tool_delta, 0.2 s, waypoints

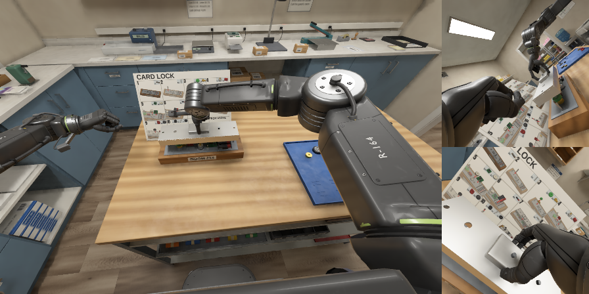R -85 399 462, -1 100 -1, -11 0 99, 44, tips 13 12 105, 20 68 105, 5 68 105, -9 36 47, -18 36 42. L -364 377 434, 59 73 34, -67 68 -30, 0, tips 29 -54 85, 17 -35 54, 4 -34 54, -8 -32 49, -19 -32 46. Base. Head -5 48. Camera 547, 0 75 67, 100 0 0

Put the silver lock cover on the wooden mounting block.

R500499503500500500485t502525494i499487498m499487497r500500500l500500500 L500500500t500499500i500500500m500500500r500500501l500501500 B500500500
